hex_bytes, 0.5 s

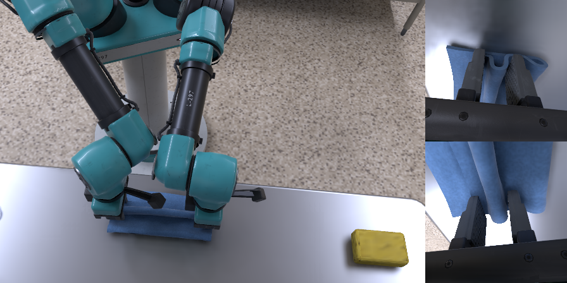R -151 875 360, 3 100 0, -6 0 -100, 28. L 43 876 346, -3 100 0, -6 0 -100, 27. Camera 1795, 6 85 52, 100 -7 0

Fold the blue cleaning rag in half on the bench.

80378D80F8008008007E280578D8008008008007D1
